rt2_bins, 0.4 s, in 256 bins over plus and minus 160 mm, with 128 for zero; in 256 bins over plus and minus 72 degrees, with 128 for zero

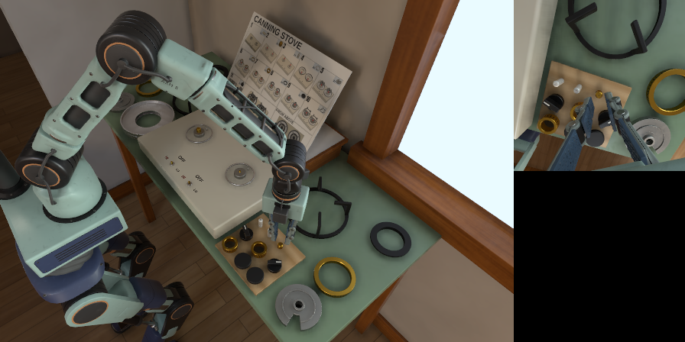R 400 -354 70, 0 0 -100, 56 -83 0, 24. Base. Camera 28 -707 895, 42 51 -75, 78 -62 1

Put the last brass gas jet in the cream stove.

0 128 128 121 128 128 128 211 128 128 128
